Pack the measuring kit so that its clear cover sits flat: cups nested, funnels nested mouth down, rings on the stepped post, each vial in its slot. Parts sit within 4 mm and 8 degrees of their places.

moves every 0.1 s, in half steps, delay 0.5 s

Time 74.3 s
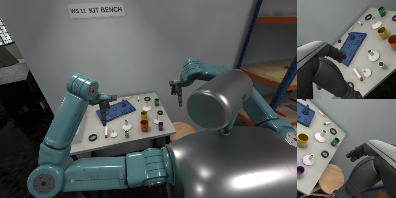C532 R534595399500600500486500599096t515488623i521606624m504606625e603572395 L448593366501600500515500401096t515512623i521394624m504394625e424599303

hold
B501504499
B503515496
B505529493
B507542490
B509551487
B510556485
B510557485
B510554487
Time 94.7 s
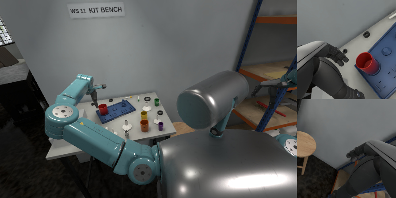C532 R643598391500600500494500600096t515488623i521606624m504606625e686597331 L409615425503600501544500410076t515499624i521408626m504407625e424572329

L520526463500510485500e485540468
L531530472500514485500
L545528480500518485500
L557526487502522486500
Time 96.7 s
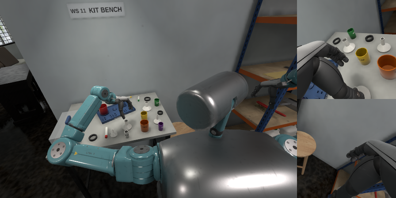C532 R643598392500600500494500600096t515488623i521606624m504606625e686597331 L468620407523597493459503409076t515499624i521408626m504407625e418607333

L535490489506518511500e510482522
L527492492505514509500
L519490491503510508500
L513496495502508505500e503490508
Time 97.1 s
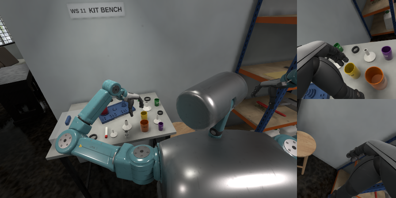C532 R643598392500600500494500600096t515488623i521606624m504606625e686598331 L481616405511599496439504421076t515499624i521408626m504407625e421604340

L507498499501504503500
hold
L501498498
hold
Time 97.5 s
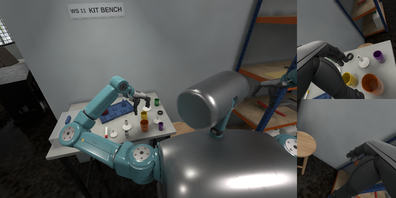C532 R643598391500600500494500600096t515488623i521606624m504606625e686597331 L487613402503600499430501429076t515499624i521408626m504407625e423601345

hold
L500508500t500497500i500502500m500503500
L500518500i500501500m500501500
L500530500t500493500i500504500m500502500
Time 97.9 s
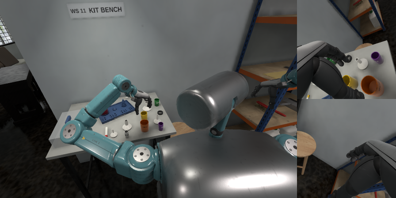C532 R643598392500600500494500600096t515488623i521606624m504606625e686597331 L489613402501600500428500431076t515499624i521408626m504407625e423600345

L500540500t500499500i500499500
L500550500t500496500i500503500m500503500
L501558498t500502500i500501500m500501500
L500558500i500501500
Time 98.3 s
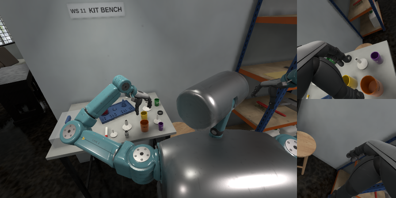C532 R643598392500600500494500600096t515488623i521606624m504606625e686597331 L489614401501600499428500431073t515497624i521409626m504409625e422600345

L500554500t500502500
L498546499
L498538499
L500528500
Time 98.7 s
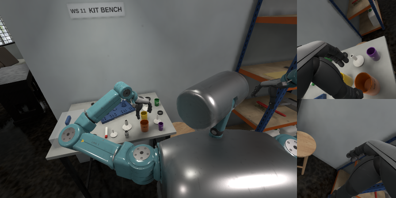C532 R643598392500600500494500600096t515488623i521606624m504606625e686597331 L489625401501600499428500431067t515494624i521411626m504411625e421604341

L500520500
L500510500
hold
hold
